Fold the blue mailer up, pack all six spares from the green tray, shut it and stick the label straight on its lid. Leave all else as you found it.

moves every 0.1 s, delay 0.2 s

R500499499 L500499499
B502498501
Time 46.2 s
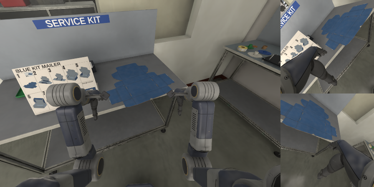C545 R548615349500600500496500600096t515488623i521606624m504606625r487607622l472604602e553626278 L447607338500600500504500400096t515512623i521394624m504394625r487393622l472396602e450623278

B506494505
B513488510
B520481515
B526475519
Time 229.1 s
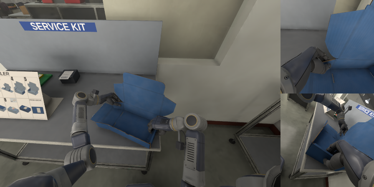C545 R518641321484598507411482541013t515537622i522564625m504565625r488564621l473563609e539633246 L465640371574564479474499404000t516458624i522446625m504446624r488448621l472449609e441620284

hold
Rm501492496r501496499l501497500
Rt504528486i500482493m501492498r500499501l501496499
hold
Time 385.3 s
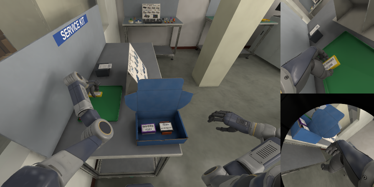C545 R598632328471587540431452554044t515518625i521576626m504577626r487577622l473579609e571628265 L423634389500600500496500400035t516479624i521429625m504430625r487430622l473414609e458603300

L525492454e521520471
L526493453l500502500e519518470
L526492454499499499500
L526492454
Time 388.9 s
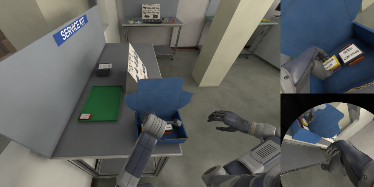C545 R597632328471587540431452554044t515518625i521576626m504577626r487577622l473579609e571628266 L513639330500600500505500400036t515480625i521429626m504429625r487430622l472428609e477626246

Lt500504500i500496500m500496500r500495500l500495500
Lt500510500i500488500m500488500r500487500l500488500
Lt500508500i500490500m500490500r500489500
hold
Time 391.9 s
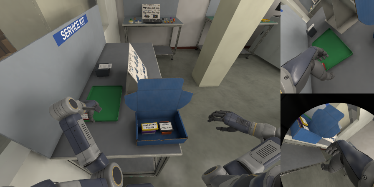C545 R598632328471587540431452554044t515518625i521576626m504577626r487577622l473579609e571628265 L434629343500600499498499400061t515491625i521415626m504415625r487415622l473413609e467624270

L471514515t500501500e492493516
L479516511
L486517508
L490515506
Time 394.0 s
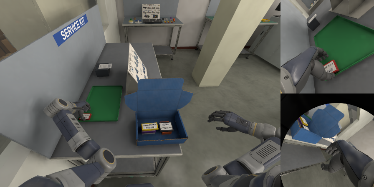C545 R598632328471587540431452554044t515518625i521576626m504577626r487577622l473579609e571628265 L413646355500600500498500400062t515492625i521415626m504415625r487415622l473413609e460621280

L499499499
L499499499
Lt501500500
hold
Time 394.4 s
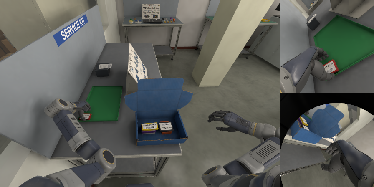C545 R598632328471587540431452554044t515518625i521576626m504577626r487577622l473579609e571628265 L413646356500600500498500400062t515492625i521415626m504415625r487415622l473413609e460621279

hold
Lt500499500
hold
L499500500
L499499502
L500499504t501499500
L500499505
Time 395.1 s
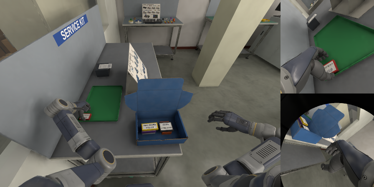C545 R598632328471587540431452554044t515518625i521576626m504577626r487577622l473579609e571628265 L413646356500600500498500400062t515492624i521415626m504415625r487415622l473413609e460621279

L500499506
L500499507t501496500
Lt500499500
hold
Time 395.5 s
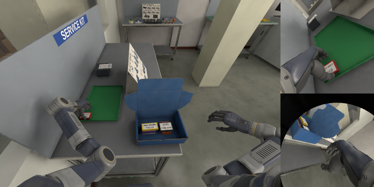C545 R598632328471587540431452554044t515518625i521576626m504577626r487577622l473579609e571628265 L413646358500600500498500400061t515492624i521415626m504415625r487415622l473413609e460620281

L499499499
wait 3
L500501500
L500503502i500501500
L500504502
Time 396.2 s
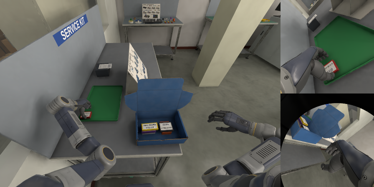C545 R598632328471587540431452554044t515518625i521576626m504577626r487577622l473579609e571628265 L413646359500600500498500400061t515491624i521415626m504415625r487415622l473413609e460620282

L499504502m500501500r500501500l500501500
L499505502t500497500r500502500l500502500
L499504501t500491500i500504500m500503500l500502500
L500502500t500496500i500502500m500501500
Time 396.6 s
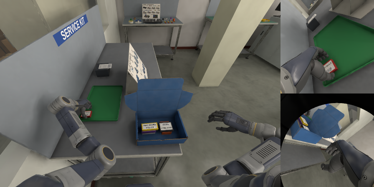C545 R598632328471587540431452554044t515518625i521576626m504577626r487577622l473579609e571628265 L414647360500600500498500400061t515491624i521416626m504415625r487415622l473413609e460620282

Lt500491499i500506499m500504499
Lt500503500i500499500m500501500
L499500499
Lm500499500
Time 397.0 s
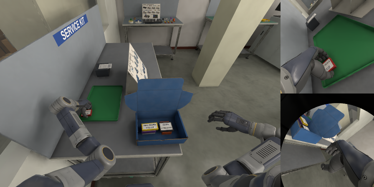C545 R598632328471587540431452554044t515518625i521576626m504577626r487577622l473579609e571628265 L414648361500600500498500400051t515485624i521419625m504418625r487417622l473415609e460620282

hold
Lt500495500i500505500m500505500r500505500l500504500
L498498499
Li500505500m500505500r500505500l500504500
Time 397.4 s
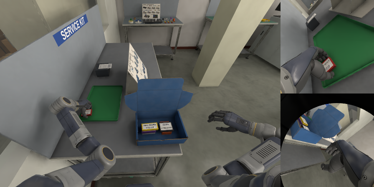C545 R598632328471587540431452554044t515518625i521576626m504577626r487577622l473579609e571628265 L413648361500600500498500400055t515488624i521418626m504418625r487417622l473415609e459620282

Lt500496500i500505500m500505500r500505500l500504500
L499499499t500496500i500506500m500505500r500506500l500504500
Lt500501500i500501500m500505500r500506500l500504500
Lm500505500r500506500l500504500
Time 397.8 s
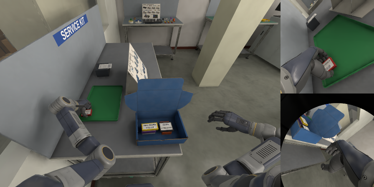C545 R598632328471587540431452554044t515518625i521576626m504577626r487577622l473579609e571628265 L413648361500600500498500400044t515483625i521424626m504425625r487424622l473421609e459620282

Lt500495499i500504499m500500499r500505500l500507500
Lt500487498i500507499m500501499
Lt501481497i500510499m501502499
Lt501481496i500510498m501504499r500503499
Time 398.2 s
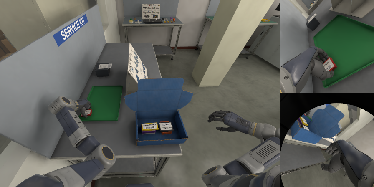C545 R598632328471587540431452554044t515518625i521576626m504577626r487577622l473579609e571628265 L413648361500600500498500400043t515484624i521425625m504428625r487431622l473428609e459620282

Lt501482497i499511498m500505499r500504499l500501500
hold
L500499499
L500495499i500511498r501504499
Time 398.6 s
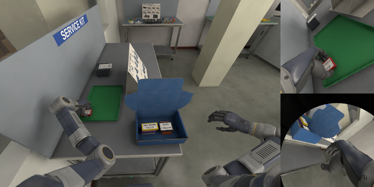C545 R598632328471587540431452554044t515518625i521576626m504577626r487577622l473579609e571628265 L413648361500600500498500400040t516482624i521426625m504428625r487431622l472430609e459620282

L500490498
L501486497
L503482496
L509477493
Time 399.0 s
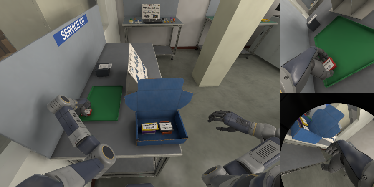C545 R598632328471587540431452554044t515518625i521576626m504577626r487577622l473579609e571628265 L413645361500600500498500400040t516482624i521426625m504428625r488431622l472431609e459619283

L515474489
L524474484e514501493
L533478480500499500500e517504487
L538483477e517508479
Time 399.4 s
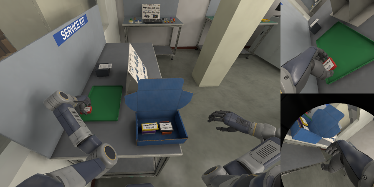C545 R598632328471587540431452554044t515518625i521576626m504577626r487577622l473579609e571628265 L419635357500600500498500400040t516482624i521426625m504428625r488431622l472431609e461619283

L541487476e515509474
L543489476499499500500
L545490476
L545493476500499499500
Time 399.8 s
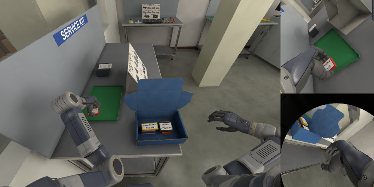C545 R598632328471587540431452554044t515518625i521576626m504577626r487577622l473579609e571628265 L436628348499600501499501400040t516482624i521426625m504428625r488431622l472431609e468622274

L545497477500499499500
L546498478499499499500
L546498478499499500500e502505476
L545498480500499500500e502503479
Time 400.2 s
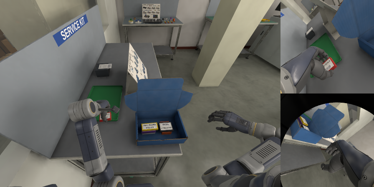C545 R597632328471587540431452554044t515518625i521576626m504577626r487577622l473579609e571628265 L456625338500600501501501400040t516482624i521426625m504428625r488431622l472431609e470627260

L545498483t499482496
L547499490499499499500
L548500496
L548499501
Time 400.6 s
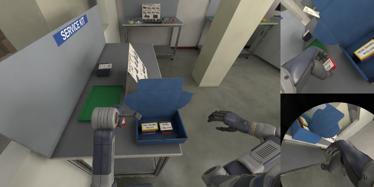C545 R597632328471587540431452554044t515518625i521576626m504577626r487577622l473579609e571628266 L477625330500600501503501400040t515482624i521426625m504428625r488431622l472431609e470628250

L548499503500500500500
L549499503500499500500e523489500
L550499502e524487500
L552500502e523487501
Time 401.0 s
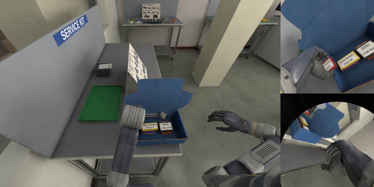C545 R597632328471587540431452554044t515518625i521576626m504577626r487577622l473579609e571628265 L498625330500600500504500400040t515482624i521426625m504428625r488431622l472431609e477625250

L552502503501499499500
L549503503
L544505502
L535510501
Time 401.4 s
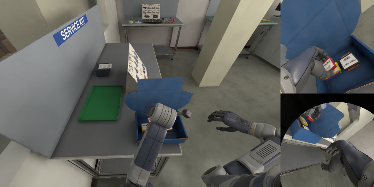C545 R597632328471587540431452554044t515518625i521576626m504577626r487577622l473579609e570628265 L522625332500600500506500400040t515482624i521426625m504428625r488431622l472431609e487619251

L526516500
L516518499
L508517499
L503514499
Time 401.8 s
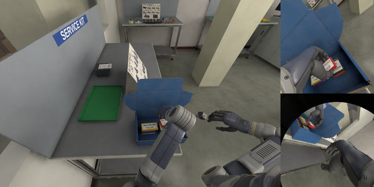C545 R597632328471587540431452554044t515518625i521576626m504577626r487577622l473579609e570628265 L536631333500600500506500400040t515482624i521426625m504428625r488431622l472431609e492615252

L501511499
L500508499
L499505498
hold
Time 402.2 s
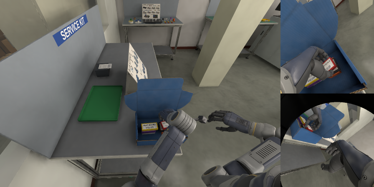C545 R597632328471587540431452554044t515518625i521576626m504577626r487577622l473579609e570628265 L538637333500600500505500400040t515482624i521426625m504428625r488431622l472431609e491616251

L499500499
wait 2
L498500500500499501500
L497501500t500486498i500508499m501503500r500503499
L498500499t500495500i500503500m500501500r500501500
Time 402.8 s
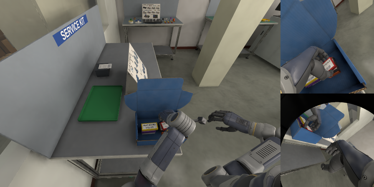C545 R597632328471587540431452554044t515518625i521576626m504577626r487577622l473579609e570628265 L538638332500600500505500400040t515482624i521426625m504428625r488431622l472431609e490617251

Lt500501500i500499500m500499500r500499500l500499500
Lt500502500i500498500m500498500r500498500l500497500
Lt500503500i500496500m500496500r500496500l500496500
Lt500504500i500496500m500496500r500495500l500495500
Lt500508500i500491500m500489500r500487500l501486500
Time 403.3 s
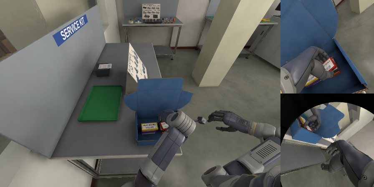C545 R597632328471587540431452554044t515518625i521576626m504577626r487577622l473579609e570628265 L538638333499600500506500400044t515484624i521424626m504427625r488430622l472430609e490617251

Lt500506500r500487500
hold
Ll500496500
hold
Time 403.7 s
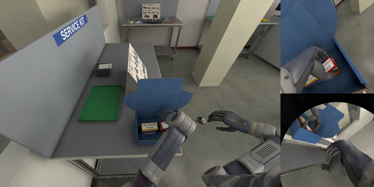C545 R597632328471587540431452554044t515518625i521576626m504577626r487577622l473579609e570628265 L538638333499600500506500400060t515491625i521416626m504417625r487418622l473416610e490617251

hold
Ll499499499
Ll499498499
hold
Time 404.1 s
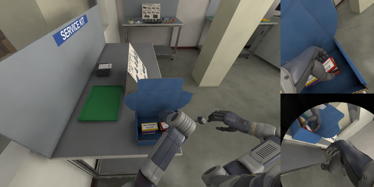C545 R597632328471587540431452554044t515518625i521576626m504577626r487577622l473579609e570628265 L538638333499600500506500400062t515492624i521415626m504415625r487414622l473412610e490617251

L499499499l500498499
L499494499
L498488499t500499500i500499500l500499499
L496482499500502500500i500501500l499497499
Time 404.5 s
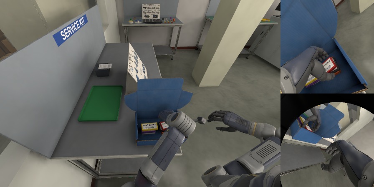C545 R597632328471587540431452554044t515518625i521576626m504577626r487577622l473579609e570628265 L538638333499600500506500400062t515492624i521415626m504415625r487414622l473414610e490617251

L492478498500504500500t500497500i500502500m500502500r500502499l499498499e505496499
L484477495501508501500t500495500l499499499
L478479493502513502500t500497500i500502500m500503500r500503500l499497499
L478486494503515503500t500497500m500501500l499499498
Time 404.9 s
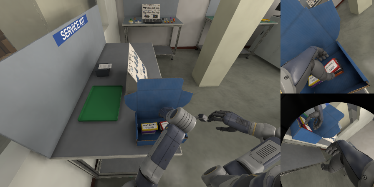C545 R597632328471587540431452554044t515518625i521576626m504577626r487577622l473579609e570628265 L536631332500600500503500400061t515491624i521415626m504415625r487415622l473416611e492616251

L482493496503516503500t500492499i500505499m500503499r500503500l499500498
L485498497502516503500t500499500i500501500m500501500l499501498
L486499497502516503500t500494500i500503500m500503500r500503500l500501499
L486499497503516503500t500501500l500501500
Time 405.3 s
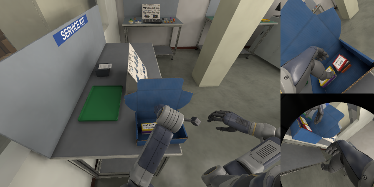C545 R597632328471587540431452554044t515518625i521576626m504577626r487577622l473579609e570628265 L528625331496600505481504402053t515486624i521418625m504418625r488418622l473417610e487620250

Rm500499500r500499500l500499500 L485499497503516503500t500497500i500503500m500501500r500503500l500502500
R495497499500497498500e503500497 L485499497502516503500t500501500i500502500m500502500
R490495498501494495500t500502500i500498500m500498500r500498500l500498500e505500494 L486499497502516503500t500496500i500502500m500501500r500502500l500503500
R486494498501491493500e507500492 L486499497503516503500t499500500i500502500m500503500
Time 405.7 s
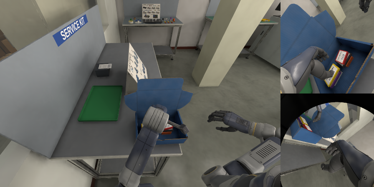C545 R597632328471587540431452554044t515518625i521576626m504577626r487577622l473579609e570628265 L521625330493599510458506410047t515483624i521421625m504421625r488421622l472419609e480624250

R483493498501489492500i500497499r500497500l500497500e509499491 L485499497503516502500t500497500i500502500m500501500r500503500l500503500
R482492498501487491500t500506499i500496499m500497499l500498500e512498491 L485499496502516502500t500492499i500505500m500503500r500502500
R481491498501486491500t500501500i500498500m500499500r500497500l500497500e513497492 L485499496502516503500t500499500i500501500m500501500r500503500l500503500
R481492498501486491500t500506499i500497500m500498499e513496493 L486499497503516503500t500496500i500503500m500502500
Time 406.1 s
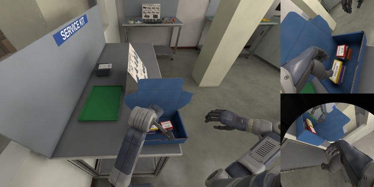C545 R592630328474589538420458544040t515519625i521574626m504575626r487575622l473577609e573628262 L515625329492598516436507423043t515481624i521423625m504423625r488424622l472422609e475626251

R480492498501486490500t500502500m500497500r500497500l500497500e513496494 L486499497503515503500t500501500i500502500m500503500r500503500l500503500
R479492498502486490500t500505499i500497499m500498499e512496496 L485499497502515503500t500498500m500501500
R477493498501487491500t501512497i500493498m500496499r500497500l500497500e511496497 L485499497502516503500t500493499i500505499m500502500r500503500l500502500
R474496500501489491500t500501500i500499500m501500500e509496497 L486499497503516503500t500501500i500501500m500500501
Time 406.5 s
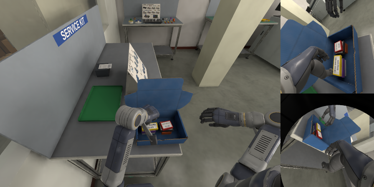C545 R584626327480592534407471525032t515524624i521570625m504572625r487572622l473574609e579626259 L509624328492597522419507441036t515477624i521427625m504425625r488427622l472425609e471628252

R471499502501491491500t500505499i500497500m500498500r500498500l500498500e508497496 L486500497503516503500t500497500i500503500m500502500r500503500l500503500
R468501503502492491500t499495502i500502501m500498501e508497495 L485500497502516503500t500502501m500503500
R466502504502493492500t500502500i500499500m500499500r500499500l500498500e509496496 L483501497502516503500t500498500i500501500m500502499r500503500l500503500
R466503504501494492500t501510498i500495499m500497500r500499500e510494499 L482504498503516502500t500493498i500504499m500503499
